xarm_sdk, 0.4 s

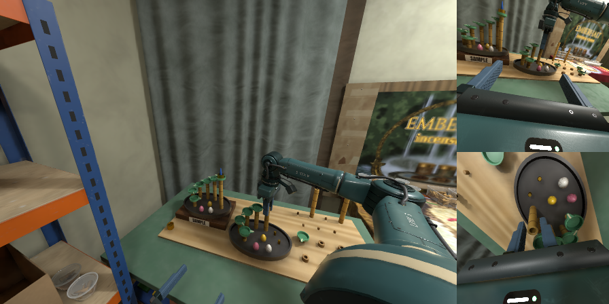R 406 -492 125, 0 -1 -100, -25 97 -1, 27. L 344 -157 111, 33 -94 7, -94 -34 0, 110. Base. Head -38 18. Camera 103 -57 531, 75 -58 -31, -61 -79 0
right.set_servo_cartesian([405.9, -492.2, 125.0, -179.7, -0.1, -165.3])
right.set_gripper_position(211)
left.set_servo_cartesian([344.1, -156.5, 111.1, 3.0, -86.0, 106.6])
left.set_gripper_position(850)
base.move(0.0, 0.0, 0.0)
head.move(-37.9, 17.9)

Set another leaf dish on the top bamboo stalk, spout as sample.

right.set_servo_cartesian([405.8, -492.1, 140.9, -179.7, 0.0, -165.3])
right.set_gripper_position(215)
left.set_servo_cartesian([344.0, -156.5, 111.2, 2.9, -86.0, 106.7])
